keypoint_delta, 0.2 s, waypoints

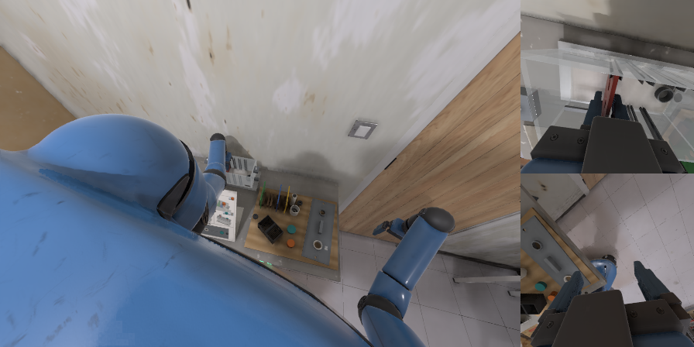R 516 720 180, 0 100 0, 79 0 -62, 94. L -213 844 636, 0 100 0, 97 0 -23, 23. Base. Head 38 55. Camera 936, 0 82 57, 100 0 0

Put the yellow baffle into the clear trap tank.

R500501500 L500500501496500501504500498 B500500500 E498500
